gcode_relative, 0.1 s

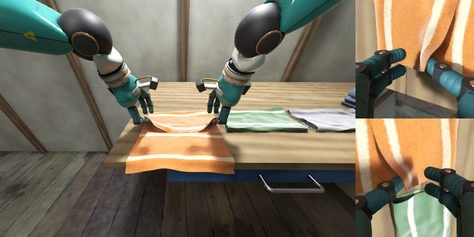R 535 -122 869, 42 5 -91, 91 0 42, 24, tips 0 -21 146, 12 20 147, -12 20 147. L 536 102 869, 41 -21 -89, -91 0 -42, 21, tips 0 20 146, 12 -19 147, -12 -18 147. Base. Head 0 32. Camera 198 0 1066, 85 0 -53, 0 -100 0

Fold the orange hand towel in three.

T1 G91 G1 X-0.9 Y-0.4 Z-0.3 A0.0 B0.0 C0.0 S26.2
T2 G91 G1 X0.0 Y0.0 Z0.0 A0.0 B0.0 C0.0 S25.9
